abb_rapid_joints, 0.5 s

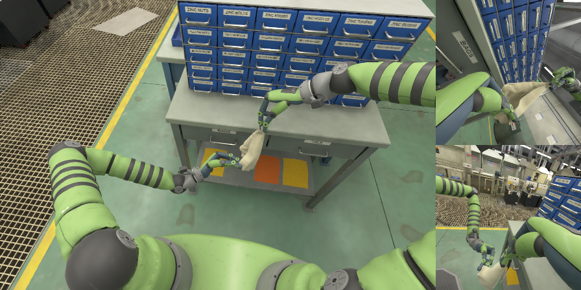R joints 36 28 52 116 8 35 -54, 497 -69 1025, -23 26 -94, 44 89 13, 0, tips 16 33 146, 14 46 146, 7 36 68. L joints 53 85 31 122 -97 -51 72, 448 -5 855, -15 -94 31, -99 15 -1, 0, tips 17 -33 146, 14 -45 145, 7 -36 69. Torso joints 453. Camera 44 11 1555, 56 9 -82, 15 -99 0
T_ROB_R: MoveAbsJ [35.7,28.2,52.1,116.5,7.6,35.0,-54.3], vmax, fine, tool0;
T_ROB_R: g_MoveTo 0.0;
T_ROB_R: Set_thumb [16.3,33.4,145.9];
T_ROB_R: Set_index [14.3,46.0,146.0];
T_ROB_R: Set_middle [6.7,36.1,68.5];
T_ROB_L: MoveAbsJ [52.5,85.0,30.9,121.7,-97.1,-51.3,72.4], vmax, fine, tool0;
T_ROB_L: g_MoveTo 0.0;
T_ROB_L: Set_thumb [16.9,-33.0,146.0];
T_ROB_L: Set_index [14.5,-44.8,145.2];
T_ROB_L: Set_middle [6.7,-36.4,69.0];
Set_torso [453.2];

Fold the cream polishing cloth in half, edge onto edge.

T_ROB_R: MoveAbsJ [43.8,26.9,55.6,119.6,17.3,23.2,-51.8], vmax, fine, tool0;
T_ROB_R: g_MoveTo 0.4;
T_ROB_R: Set_thumb [15.2,42.4,145.8];
T_ROB_R: Set_index [16.3,33.6,140.2];
T_ROB_R: Set_middle [7.0,36.2,66.9];
T_ROB_L: MoveAbsJ [54.1,64.3,37.6,133.2,-78.0,-40.2,57.4], vmax, fine, tool0;
T_ROB_L: Set_thumb [16.1,-48.5,144.3];
T_ROB_L: Set_index [17.9,-27.6,136.2];
T_ROB_L: Set_middle [7.3,-36.5,66.7];
